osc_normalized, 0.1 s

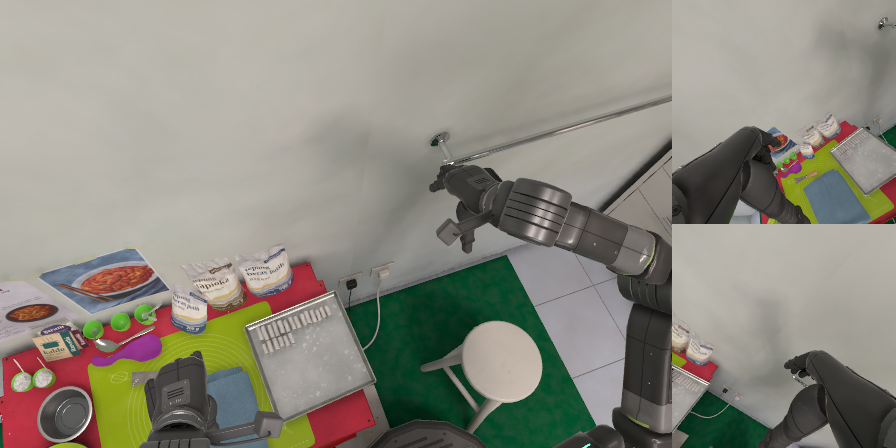R 502 -35 657, 0 0 -100, 100 0 0, 96, tips 15 -12 123, 21 106 124, 4 106 125, -13 107 122, -28 104 102. L 361 411 640, 0 0 -100, -100 0 0, 72, tips 15 12 123, 15 -105 124, 6 -44 79, -10 -39 71, -21 -38 66. Camera 212 286 1410, 40 -16 -90, -33 -94 2

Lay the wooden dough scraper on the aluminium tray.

[0.000, 0.000, 0.000, 0.000, 0.000, 0.000, -1.00, 0.000, 0.000, 0.000, 0.000, 0.000, 0.000, 0.000, 0.000, 0.000, 0.000, 0.000, 0.000, 0.000, 0.000, 0.000, 0.000, 0.000, 0.000, 0.000, 0.000, 0.000, -0.49, 0.000, 0.000, 0.000, 0.000, 0.000, 0.000, 0.000, 0.000, 0.000, 0.000, -0.007, -0.026, 0.002, -0.003, -0.016]
